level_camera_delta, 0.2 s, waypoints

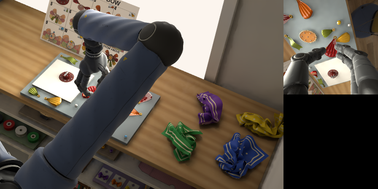R -82 1314 1246, 0 100 -1, -81 0 -59, 28, tips 0 -26 176, 15 21 177, -15 28 179. Camera 1416, 6 73 68, 100 -8 0

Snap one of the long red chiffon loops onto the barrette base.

R446502549500477500485t500511497i500499500m500486496
